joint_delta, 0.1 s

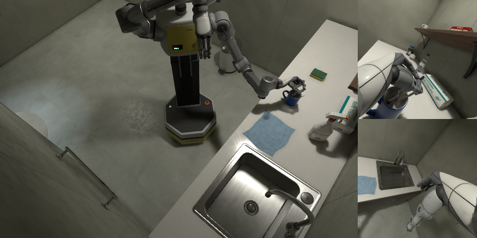R joints 130 36 -66 79 -86 103 -107, 480 90 629, 0 0 -100, 100 0 0, 104, tips 9 -10 133, 25 112 135, 7 113 135, -11 113 131. L joints 2 24 15 99 -52 -81 140, 468 708 172, 60 71 -37, 71 -68 -17, 0, tips 18 -43 123, 19 -60 123, 7 -48 69, -11 -45 62. Torso joints 857. Camera 1324 -28 1404, -52 -4 -86, 7 99 -9

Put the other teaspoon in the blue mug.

R500500500499500500499500 L488490492468486522542501t500496498i501504498m500500500r500501500
